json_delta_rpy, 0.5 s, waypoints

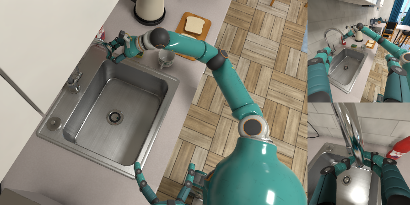R 720 -301 240, 77 24 -59, 29 -96 0, 17, tips 0 -17 144, 12 16 145, -12 18 146. L 356 69 423, 40 -88 -27, -91 -41 -3, 126, tips 0 75 145, 12 -74 147, -12 -74 147. Camera 393 188 1102, 9 -39 -92, -92 -39 8

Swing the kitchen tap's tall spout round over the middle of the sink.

{"right": {"position": {"x": -32.1, "y": 55.3, "z": 0.0}, "rotation": {"roll": -0.4, "pitch": 0.4, "yaw": -10.9}, "grip": 0.02, "thumb": {"thumb_x": 0.0, "thumb_y": 3.2, "thumb_z": -0.5}, "index": {"index_x": 0.0, "index_y": -1.0, "index_z": 0.5}, "middle": {"middle_x": 0.0, "middle_y": -3.3, "middle_z": 0.0}}, "left": {"position": {"x": -0.6, "y": 0.1, "z": 0.2}}}
